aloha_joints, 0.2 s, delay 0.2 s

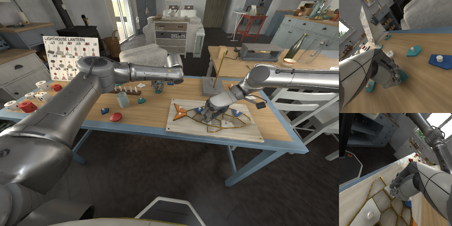R joints 87 71 -84 119 134 -45 -64, 522 -137 31, 6 16 -98, -31 94 14, 1, tips 17 41 134, 26 55 135, 7 60 135, -11 47 60. L joints 87 32 -87 77 63 -102 129, 773 164 12, 3 6 -100, -38 -92 -7, 10, tips 16 -35 135, 26 -62 136, 6 -62 136, -11 -43 71. Torso joints 555. Base. Head 7 45. Camera 136 9 441, 69 9 -71, 13 -99 0
[1.520, 0.563, -1.518, 1.340, 1.101, -1.785, 2.246, 0.10, 0.016, -0.035, 0.135, 0.026, -0.062, 0.136, 0.006, -0.062, 0.136, -0.011, -0.043, 0.071, 1.514, 1.240, -1.470, 2.076, 2.331, -0.793, -1.121, 0.01, 0.017, 0.041, 0.134, 0.026, 0.055, 0.135, 0.007, 0.060, 0.135, -0.011, 0.047, 0.060, 0.555, 0.000, 0.000, 0.000, 0.126, 0.792]

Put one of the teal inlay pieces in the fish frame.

[1.520, 0.562, -1.519, 1.338, 1.100, -1.784, 2.246, 0.00, 0.018, -0.044, 0.135, 0.025, -0.060, 0.135, 0.006, -0.060, 0.135, -0.011, -0.043, 0.071, 1.559, 1.178, -1.511, 2.011, 2.346, -0.871, -1.060, 0.00, 0.014, 0.052, 0.131, 0.025, 0.053, 0.135, 0.006, 0.052, 0.131, -0.011, 0.046, 0.060, 0.554, 0.000, 0.000, 0.000, 0.126, 0.792]
